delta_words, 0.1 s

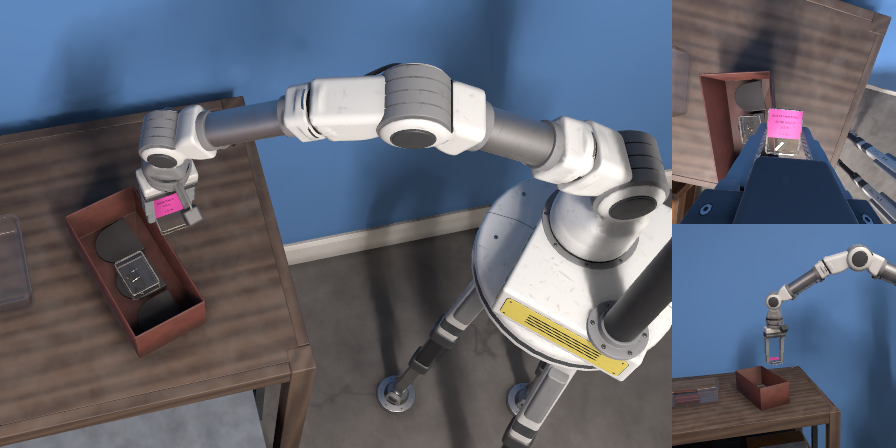R -133 1351 746, -5 99 11, 91 -1 42, 48. Camera 1485, 8 88 48, 100 -9 0

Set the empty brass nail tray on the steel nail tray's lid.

R left 35 down 3 near 42 ccw 6 close 6
